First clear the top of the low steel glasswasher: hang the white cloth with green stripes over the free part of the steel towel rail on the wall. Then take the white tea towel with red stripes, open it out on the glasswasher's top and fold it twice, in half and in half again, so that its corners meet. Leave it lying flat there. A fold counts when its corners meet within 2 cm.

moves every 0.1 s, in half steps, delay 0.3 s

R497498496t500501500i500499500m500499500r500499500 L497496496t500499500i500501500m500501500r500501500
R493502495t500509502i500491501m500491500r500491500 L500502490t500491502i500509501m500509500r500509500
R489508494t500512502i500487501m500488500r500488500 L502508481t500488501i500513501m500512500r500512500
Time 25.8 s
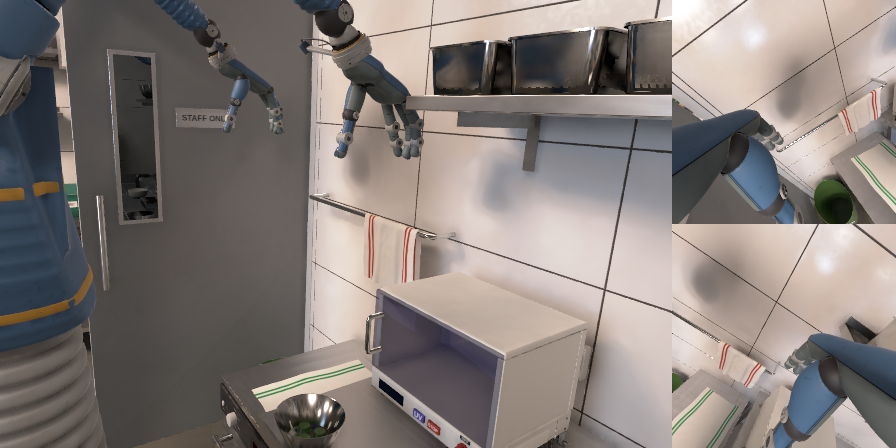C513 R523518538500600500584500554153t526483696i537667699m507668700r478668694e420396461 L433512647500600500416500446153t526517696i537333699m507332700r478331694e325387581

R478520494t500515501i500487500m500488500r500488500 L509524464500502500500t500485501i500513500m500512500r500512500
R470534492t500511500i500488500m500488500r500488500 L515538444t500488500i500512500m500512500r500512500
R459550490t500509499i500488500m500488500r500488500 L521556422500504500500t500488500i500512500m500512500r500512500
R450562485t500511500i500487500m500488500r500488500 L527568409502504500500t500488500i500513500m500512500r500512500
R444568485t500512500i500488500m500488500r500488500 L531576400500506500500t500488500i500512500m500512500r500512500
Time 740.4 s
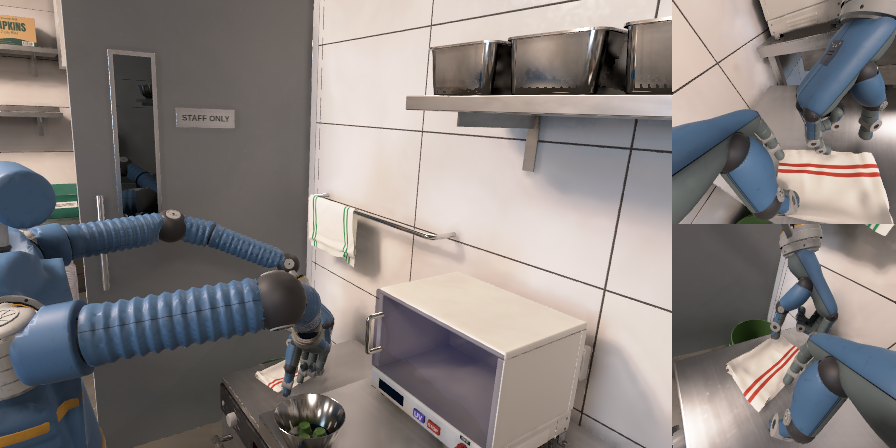C513 R477704578476597496537513592043t527527698i526622700m511570620r482565607e474583454 L484700616480597487405484525044t526473698i526376700m511430619r482436606e365594628

Ri500501500
hold
hold
R497498496500500500500i500501500
R497500496
R495502495498500500500i500502500
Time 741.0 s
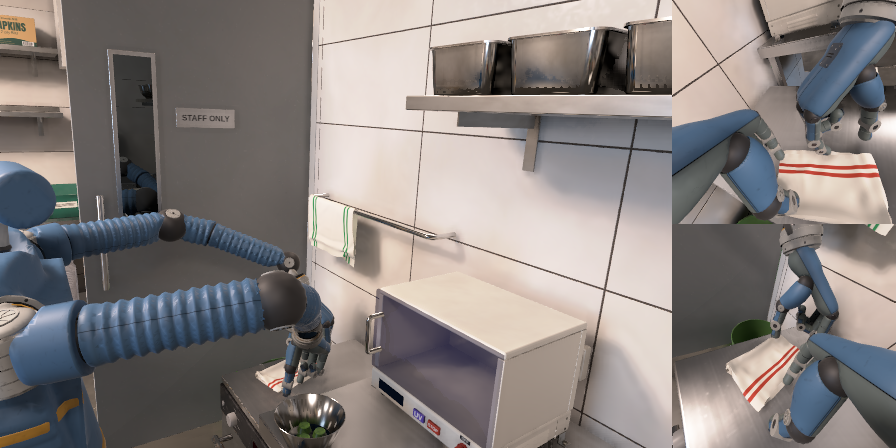C513 R477704578476597496537513592043t527527698i527622700m511570620r482565607e474583454 L484699617480597487405484525044t526473698i526376700m511430619r482436606e365593628

R495498497i499502500 L497496496
R495496497 L498496498500500500500
R495492497
R497488496
R498484498 L497496496
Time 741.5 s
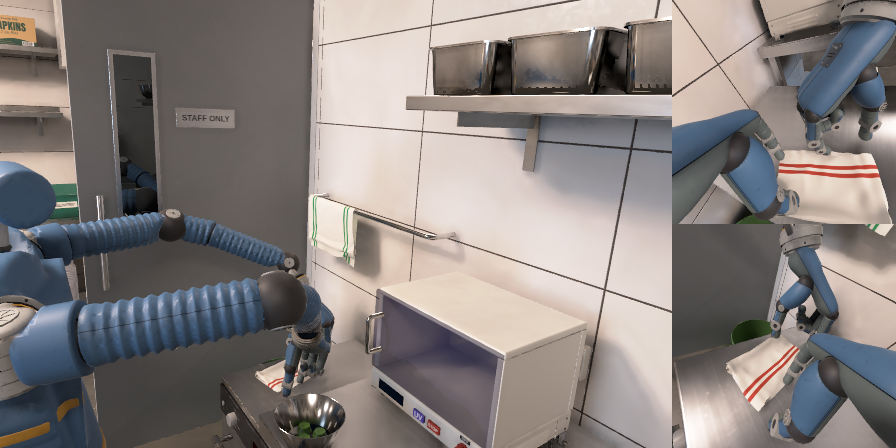C513 R477704578476597496537513592044t527527698i526623700m511570620r482565607e474583453 L484699616480597486405484525044t526473698i526376700m511430619r482436606e365593628

R498482498i500499500
R496484501
R498486498
hold
R498492498
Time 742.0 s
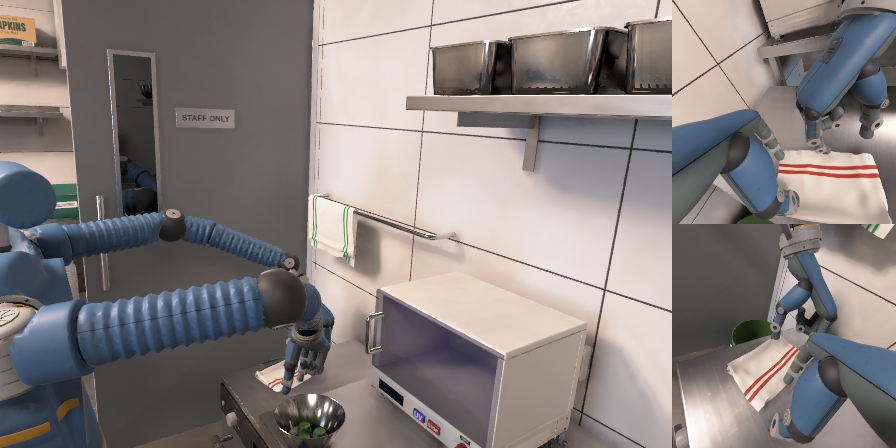C513 R476702578476597495537513592044t527527698i526623700m511570620r482565607e474581453 L484699616480597486405484525044t526473698i526376700m511430619r482436606e365593628

hold
hold
hold
R500494498 L496492501
R502490498 L493488504
R504482499 L488480511
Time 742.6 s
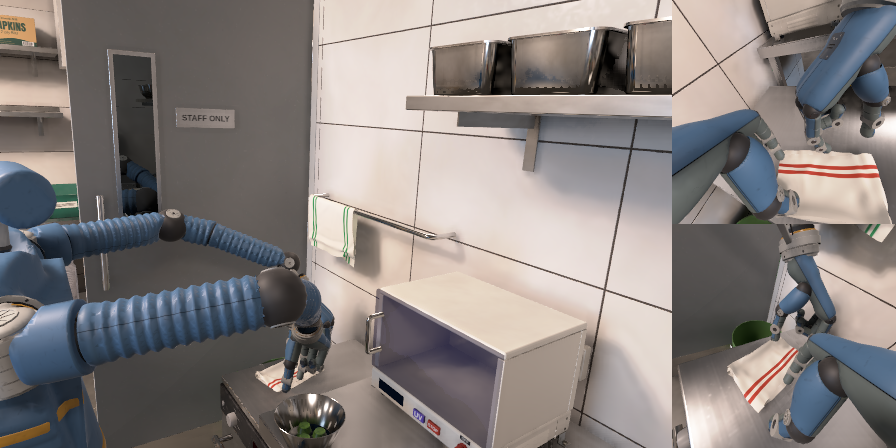C513 R476701578476597495537514592044t527527698i526623700m511570620r482565607e474581453 L484699616480597486405484525044t526473698i526376700m511430619r482436606e365593628

R504476499 L483474516
R506470501 L478468521
R508468500 L474464525
R511468504500502500500 L474464525500502498500
R513470504500506498500 L474466525500506498500
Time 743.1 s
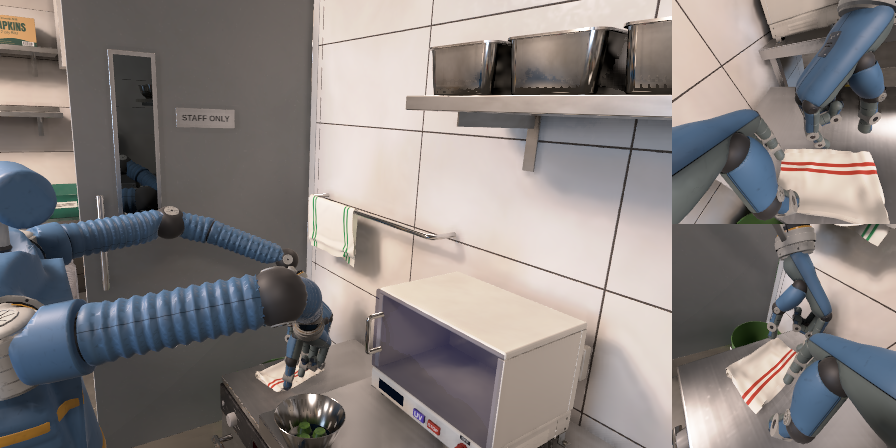C513 R478697578476597495537513592044t527527698i526623700m511570620r482565607e474580452 L481696619481597487405484525044t526473698i526376700m511430619r482436606e362590631

R518476507500510498500 L473474526501508496500
R523482512499516496500 L473480526503510495500
R527486515499520496500 L471484526505512493500
R528490517497524496500 L473486526505516493500
R530492516497526495500e481482547 L471488526506516491500
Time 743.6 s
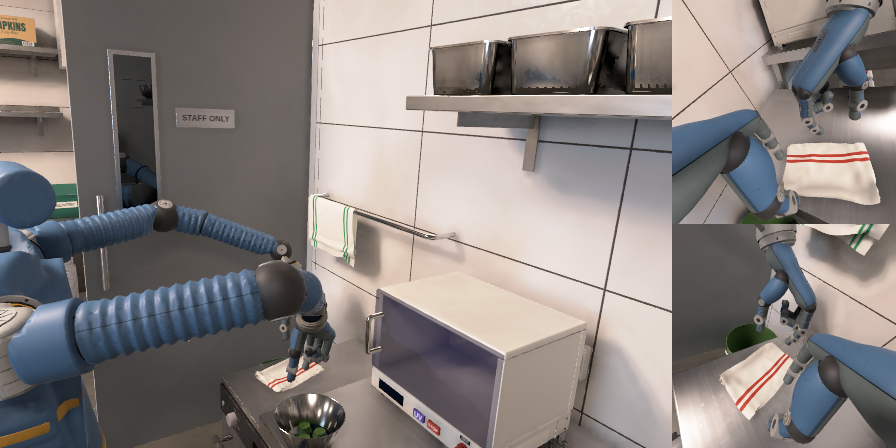C513 R482692580477597496543513589044t527527698i526623700m511570620r482565607e473576453 L476690626483598488405487529044t526473698i526376700m511430619r482436606e355587636

R528492519497526495500e478482553 L471488526506516491500
R528492519496526493500 L471490526506516491500
R528492517496526493500 L471490526504516491500
R528492517496526493500 L471490526504516491500
R529492515497526495500 L472490524505516493500e482530512
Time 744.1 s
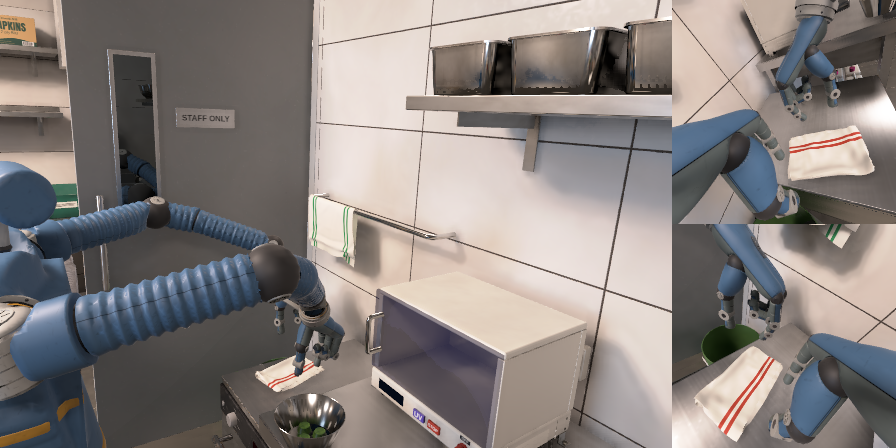C513 R489691584478598498560515579044t527527698i526623700m511570620r482565607e469570461 L470687633490599495409493540044t526473698i526376700m511430619r482436606e346586642

R525492515499522494500 L474490524505516493500
R523494512499520494500 L477492519505514495500
R516494509499514496500 L482492514503510495500
R511496504499510496500 L489492506
L493494504502502500500
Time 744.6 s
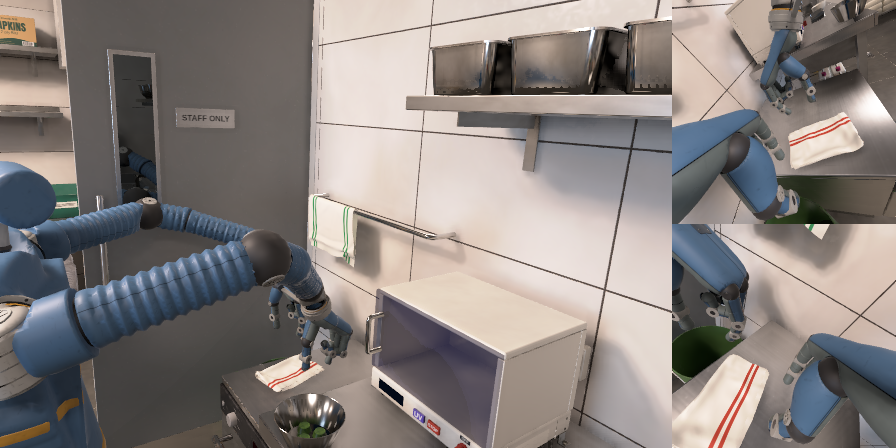C513 R495690589482598500574514566044t527527698i526623700m511570620r482565607e464567469 L465686639497600500414497551044t526473698i526376700m511430619r482436606e338589646

R502498498
hold
L499496496500500500500
hold
hold
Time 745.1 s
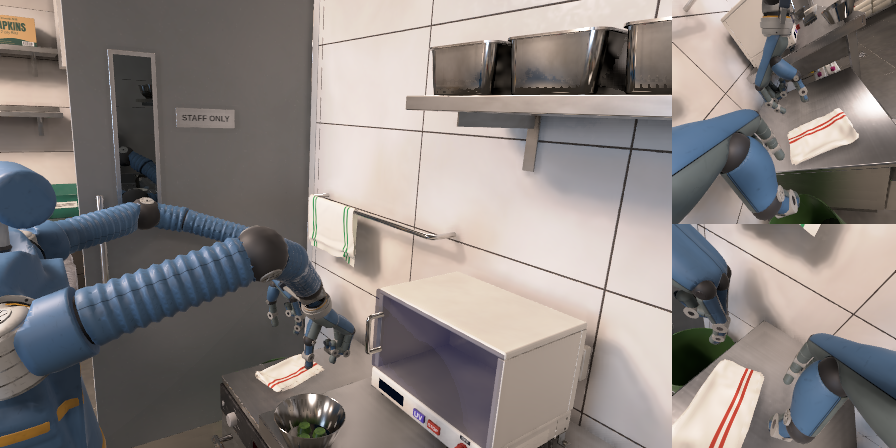C513 R497690590483599500577513562044t527527698i526623700m511570620r482565607e463566472 L463686640499600501416498554044t526473698i526376700m511430619r482436606e336589647

hold
hold
R497496495
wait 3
R499492494t500497500i500503500 L497492496500498500500t500504500i500497500
R498488488t500489500i500511500 L497488495500496502500t500512500i500489500
R494478479498500498500t500481500i500519500 L496480491500492502500t500520500i500481500
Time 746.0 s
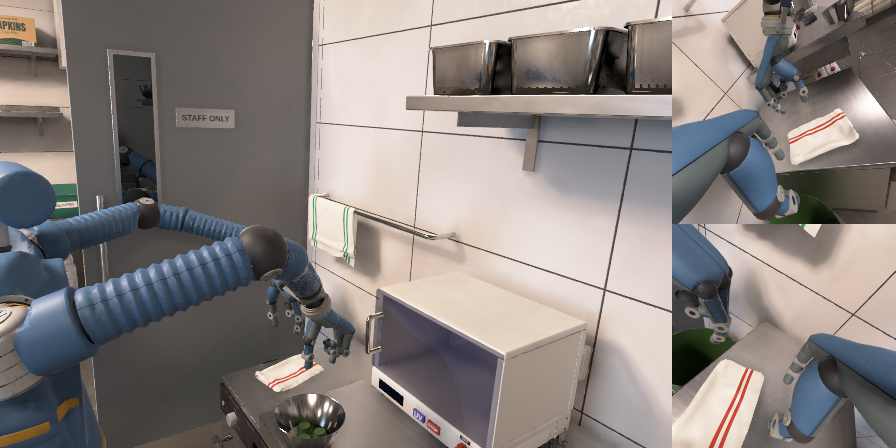C513 R497690589483599500577513562044t527527698i526623700m511570620r482565607e463566472 L463686640499600501416498554044t526473698i526376700m511430619r482436606e337589647

R492468471t500476500i500523500 L497472486502488502500t500523500i500478500
R489458465495500497500 L495464483503484504500
R490454459 L494462481503482505500
R487452458495500497500 L494458479503482505500
R489454457494500499500 L494458479503482505500
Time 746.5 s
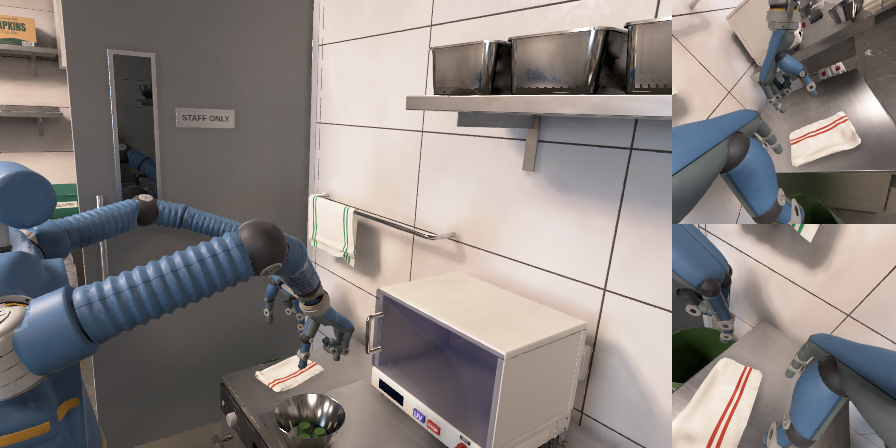C513 R496685585484599499578513562082t526502698i526649700m511570620r482565607e463560468 L463682639497600501412497547082t526498698i526352700m511430619r482436606e335584647

R487454458494500499500 L494458479501482506500
R487452458494500499500 L494458481501482506500
R487452458494500499500 L494460481501482506500
R489452457494500499500 L494458481503480505500
R487452458494500499500 L494458479503480505500e513462481
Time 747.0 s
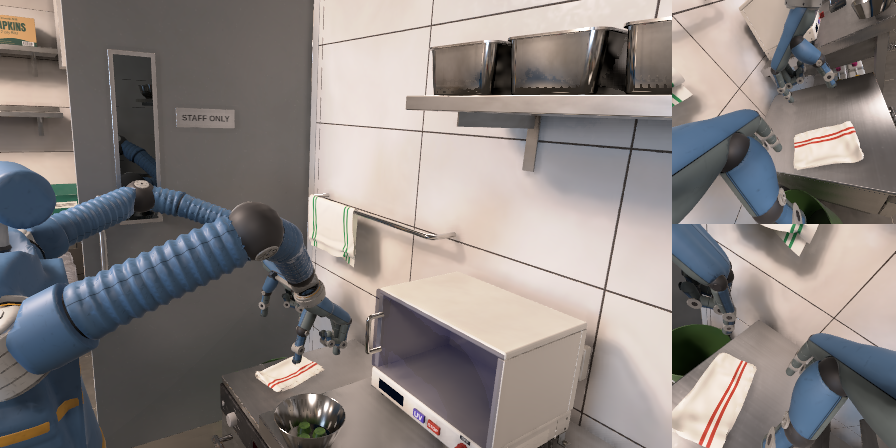C513 R494675576487599496578513561085t526499698i526650700m511570620r482565607e461550460 L461674635492600502406492533085t526501698i526350700m511430619r482436606e334571645

R487454458494500499500 L494460479503482505500
R488456462 L494464481503484504500
R489462467496500499500 L497468484503486504500
R493472475496500499500 L498474488501490504500
R496478482 L498482490501494504500
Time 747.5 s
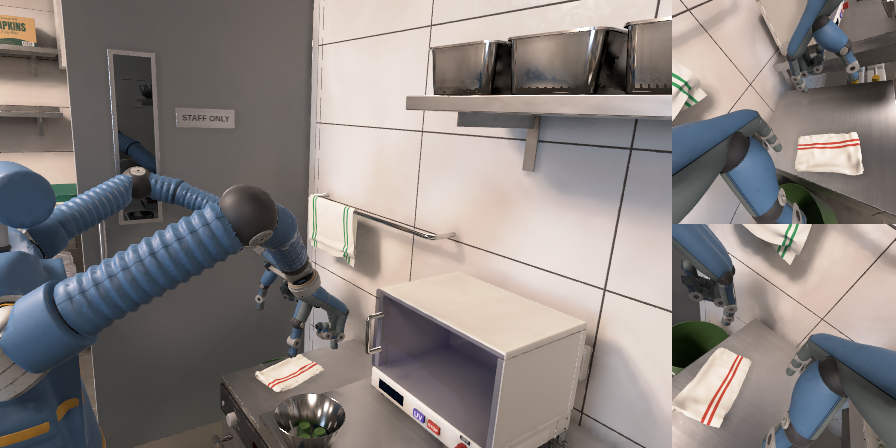C513 R491665567489599493579513561085t526499698i526650700m511570620r482565607e459541452 L460665631488599502402488518085t526501698i526350700m511430619r482436606e334559641

L497488495
R497494495
hold
hold
hold
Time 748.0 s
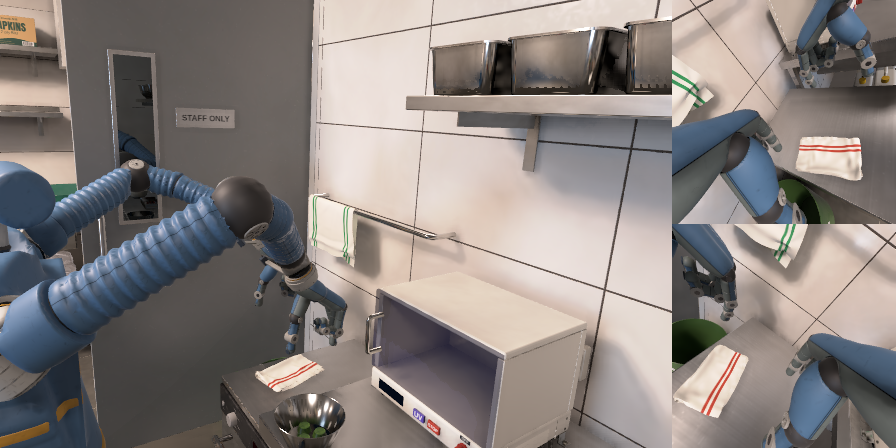C513 R491661563489599492579513560085t526499698i526650700m511570620r482565607e458539449 L459662629486599502402486513085t526501698i526350700m511430619r482436606e334555639

hold
hold
hold
hold
hold
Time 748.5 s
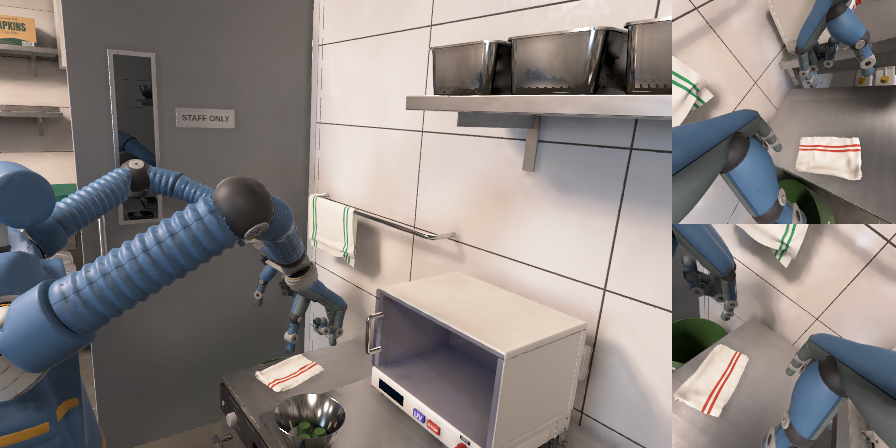C513 R490661563489599491579514560085t526499698i526650700m511570620r482565607e458539449 L459662629486599502402486513085t526501698i526350700m511430619r482436606e334555639

hold
hold
hold
hold
hold
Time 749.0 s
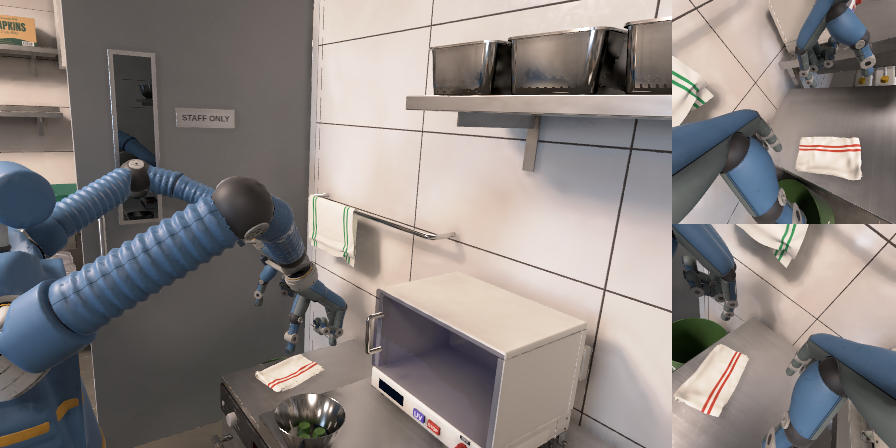C513 R490661563489599491579514560085t526499698i526650700m511570620r482565607e458539449 L459662629486599502402486513085t526501698i526350700m511430619r482436606e334555639

done
